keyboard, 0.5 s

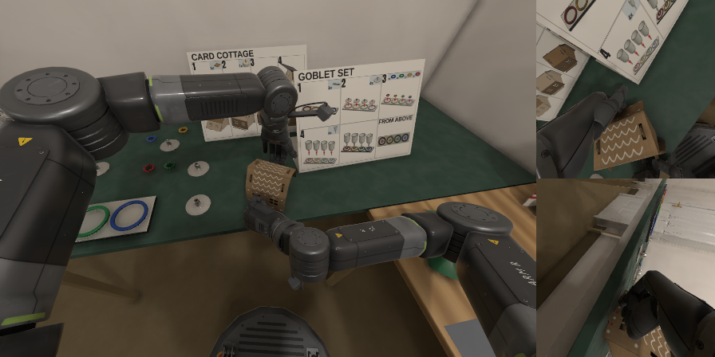R -18 455 277, 9 50 86, -100 5 7, 0, tips 21 44 80, 17 51 126, 6 43 74, -10 40 66, -22 39 59. L 25 388 350, -10 88 -46, -17 -47 -87, 0, tips 53 -100 82, 21 -102 125, 5 -98 126, -12 -98 122, -39 -122 87. Base. Head 3 40. Camera 472, -1 77 64, 100 1 0

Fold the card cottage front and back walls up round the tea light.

R> index 0 -2 0
